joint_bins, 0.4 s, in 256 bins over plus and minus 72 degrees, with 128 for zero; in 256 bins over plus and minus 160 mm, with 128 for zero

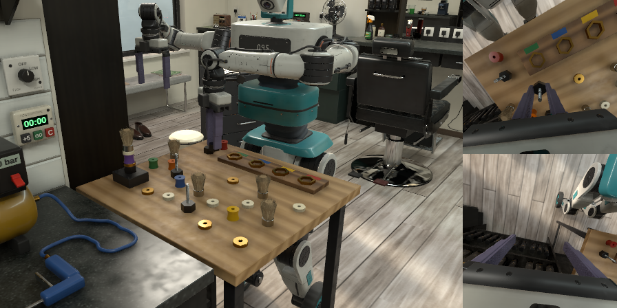R joints 113 100 -84 129 -74 115 -148, 256 -421 181, 0 0 -100, 0 100 0, 128. L joints 93 14 -91 98 92 -89 61, 412 2 77, 1 0 -100, 38 92 0, 31. Torso joints 357. Base. Camera 1379 803 542, -74 -56 -37, -61 80 0

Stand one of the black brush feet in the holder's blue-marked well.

128 128 128 128 128 128 128 255 129 150 129 153 129 127 149 0 127 128 128 128
